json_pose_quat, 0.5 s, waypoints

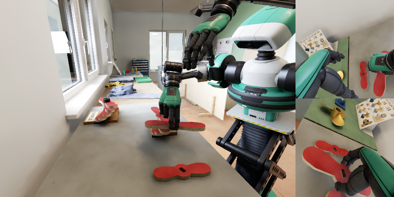R 545 -87 112, 0 0 -100, 71 70 0, 45, tips 16 14 124, 24 74 125, 6 74 125, -10 42 56, -22 42 51. L 524 -9 332, 0 0 -100, -100 0 0, 96, tips 15 12 123, 21 -106 124, 4 -106 125, -13 -107 122, -28 -104 102. Base. Camera 897 276 362, -52 -80 -29, -84 55 -2
{"right": {"position": [0.545, -0.087, 0.112], "rotation": [0.002, -0.385, -0.923, 0.001], "gripper": 0.045, "thumb": [0.016, 0.014, 0.124], "index": [0.024, 0.074, 0.125], "middle": [0.006, 0.074, 0.125], "ring": [-0.010, 0.042, 0.056], "little": [-0.022, 0.042, 0.051]}, "left": {"position": [0.524, -0.009, 0.332], "rotation": [0.001, 0.707, -0.707, 0.000], "gripper": 0.096, "thumb": [0.015, 0.012, 0.123], "index": [0.021, -0.106, 0.124], "middle": [0.004, -0.106, 0.125], "ring": [-0.013, -0.107, 0.122], "little": [-0.028, -0.104, 0.102]}, "base": [0.000, 0.000, 0.000]}

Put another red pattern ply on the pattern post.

{"right": {"position": [0.525, -0.187, 0.154], "rotation": [0.005, -0.608, -0.794, 0.004], "gripper": 0.031, "thumb": [0.016, 0.035, 0.121], "index": [0.023, 0.064, 0.123], "middle": [0.006, 0.063, 0.122], "ring": [-0.010, 0.043, 0.056], "little": [-0.021, 0.042, 0.051]}, "left": {"position": [0.524, -0.010, 0.332]}, "base": [0.000, 0.000, 0.001]}
